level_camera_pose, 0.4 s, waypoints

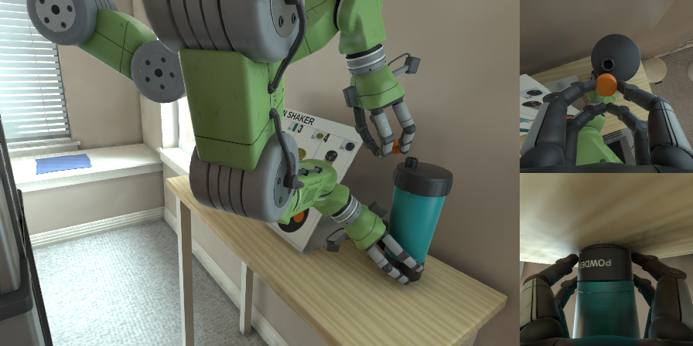R 313 391 585, 79 61 -6, 8 0 100, 74, tips 18 -48 147, 18 42 146, -18 42 147, -18 -44 147. L 239 156 583, 42 90 10, 25 0 -97, 24, tips 18 20 146, 18 -21 146, -18 -6 142, -18 6 142. Base. Camera 420, 2 35 94, 100 -5 0
R578598396579561494508500600074t500500500i500500500m500500500r500500500 L560539396542590510525500403024t500500500i500500500m500500500r500500500 B500500500

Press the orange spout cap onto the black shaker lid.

R578598396579561494508500600072i500497500m500498500r500506500 L560540396543590510525500403010t500483493i500523491m500507496r500493497
